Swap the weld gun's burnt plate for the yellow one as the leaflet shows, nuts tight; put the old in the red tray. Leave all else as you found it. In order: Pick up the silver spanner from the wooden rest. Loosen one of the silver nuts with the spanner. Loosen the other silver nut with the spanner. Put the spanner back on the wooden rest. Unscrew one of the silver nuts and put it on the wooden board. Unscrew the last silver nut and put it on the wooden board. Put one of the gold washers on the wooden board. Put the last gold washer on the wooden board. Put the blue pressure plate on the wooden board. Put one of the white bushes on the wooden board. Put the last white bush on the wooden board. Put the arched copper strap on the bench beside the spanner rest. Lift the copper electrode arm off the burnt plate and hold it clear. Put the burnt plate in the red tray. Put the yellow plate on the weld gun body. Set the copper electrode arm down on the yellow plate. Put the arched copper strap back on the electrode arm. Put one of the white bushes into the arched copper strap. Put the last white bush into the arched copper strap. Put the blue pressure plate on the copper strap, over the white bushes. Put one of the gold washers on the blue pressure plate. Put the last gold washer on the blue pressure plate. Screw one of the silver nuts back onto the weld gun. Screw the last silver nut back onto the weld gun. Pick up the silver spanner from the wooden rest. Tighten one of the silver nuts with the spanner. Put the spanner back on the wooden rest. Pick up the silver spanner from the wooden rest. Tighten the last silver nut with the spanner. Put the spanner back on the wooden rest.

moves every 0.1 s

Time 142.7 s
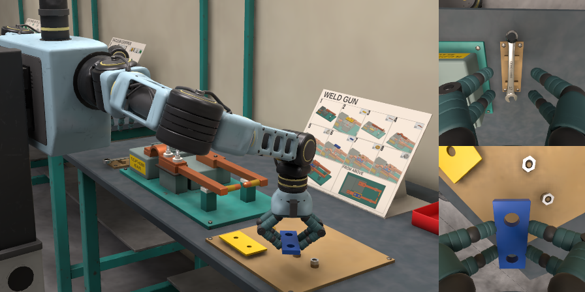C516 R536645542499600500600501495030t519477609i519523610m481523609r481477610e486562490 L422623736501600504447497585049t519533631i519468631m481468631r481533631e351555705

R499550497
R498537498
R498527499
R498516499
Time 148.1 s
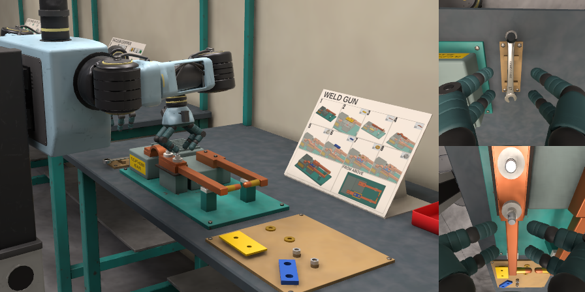C516 R474626661509599486585500553032t519476609i519524609m481524609r481476609e496558598 L421623737501600504447497585049t519533631i519468631m481468631r481533631e351555705

R500500498
R500504498
R500511499
R499516499
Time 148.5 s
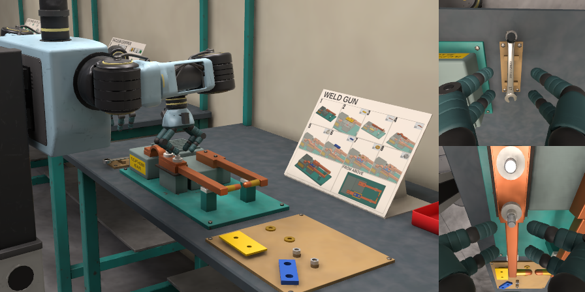C516 R474628661509599486585500553032t519476609i519524609m481524609r481476609e496559598 L421623737501600504447497585049t519533631i519468631m481468631r481533631e351555705

R499518499
R499514499t500505501i500495501m500495500r500505500
hold
Rt500505500i500495500m500495500r500505500
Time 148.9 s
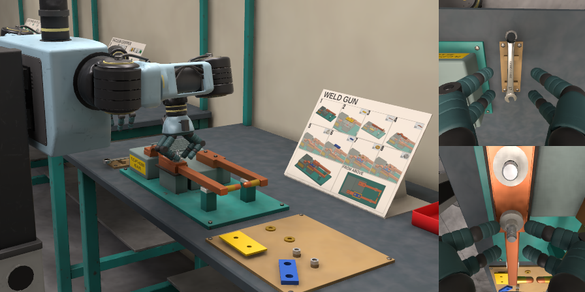C516 R474633661509599485585500553024t519480610i519521609m481521609r481480609e495562599 L421623737501600504447497585049t519533631i519468631m481468631r481533631e351555705

Rt500505500i500495500m500495500r500505500
Rt500505500i500495500m500495500r500505500
Rt500501500i500499500m500495500r500505500
Rm500495500r500505500
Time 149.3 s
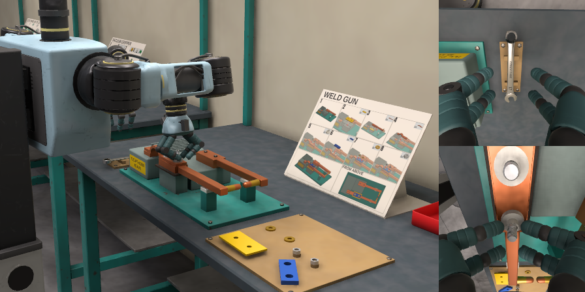C516 R474632661509599486585500553018t519484609i519518609m481515609r481485609e495562599 L421623737501600504447497585049t519533631i519468631m481468631r481533631e351555705

Rt500498500i500501500m500495500r500505500
Ri500501500m500495500r500505500
Rt500499500m500495500r500505500
Rm500495500r500505500
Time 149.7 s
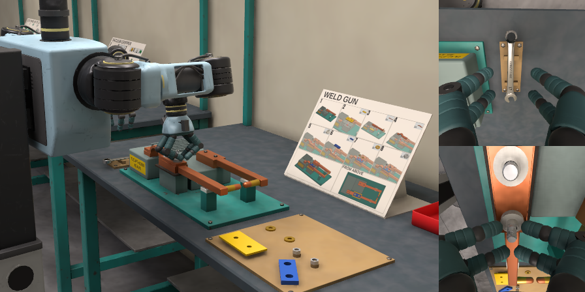C516 R474633661509599486585500553020t519482609i519518609m481510609r481490609e495562599 L421623737501600504447497585049t519533631i519468631m481468631r481533631e351555705

Rm500495500r500505500
Ri500499500m500499500r500501500
Rt500503498i500496498m500498497r500502497
R500498498m500498497r500502497
R500495498i500495498m500497497r500503497
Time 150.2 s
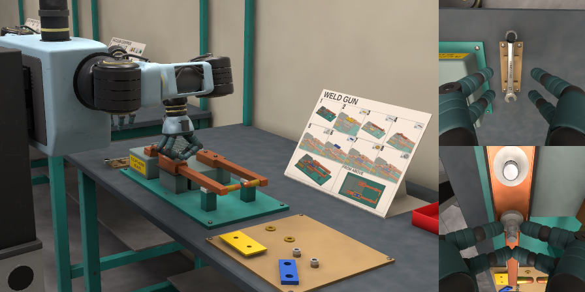C516 R474633661509599486585500553017t519484608i519517608m481507608r481493608e495562599 L421623737501600504447497585049t519533631i519468631m481468631r481533631e351555705

R500488498t500503499
R500480499
R500473499
R500469498m500497499
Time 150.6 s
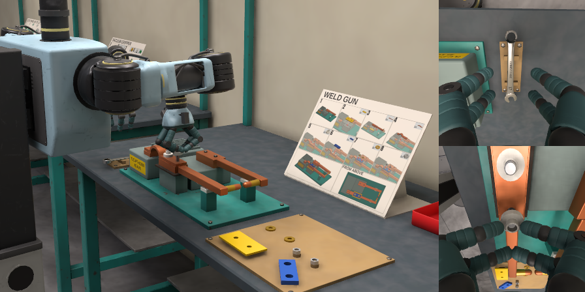C516 R474626662509599486585500553017t519484608i519517609m481507608r481494608e496559598 L421623737501600504447497585049t519533631i519468631m481468631r481533631e351555705

R508470491r500503499
R522474479500502500500
R538482465499505500500i500494497m500497498r500504498
R551490454499509500500t500504498i500493496m500496497r500505497
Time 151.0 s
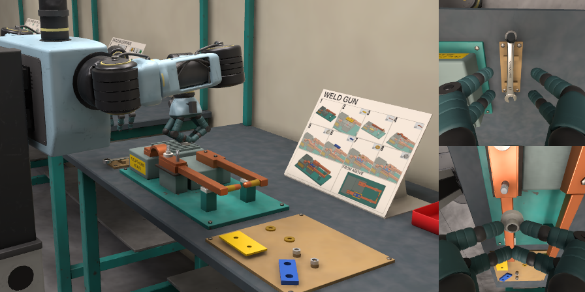C516 R482618655509599486586500550017t519484608i519517609m481506608r481494608e501554592 L421623737501600504447497585049t519533631i519468631m481468631r481533631e351555705

R559496448499512500500i500492495m500495496r500505496e535491446
R562498445499513500500t500505497i500491494m500494495r500506495e532495442
R562499445499514500500t500506497m500493495r500507495e527497441
R562500445499514500500i500490494m500493495r500507495e521498443
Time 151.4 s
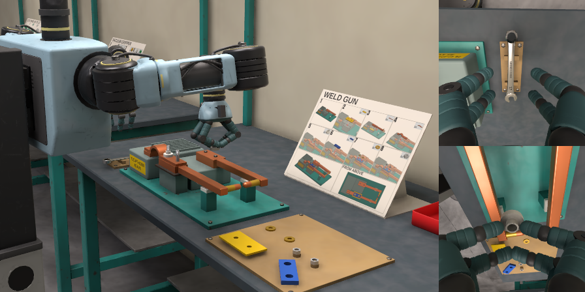C516 R502617637506599485593500537017t519484609i519517609m481506607r481495607e513552574 L421623737501600504447497585049t519533631i519468631m481468631r481533631e351555705

R562501445499514500500t500507496i500490493
R563501444499514500500m500493495
R563500444499514500500
R563500444499514500500
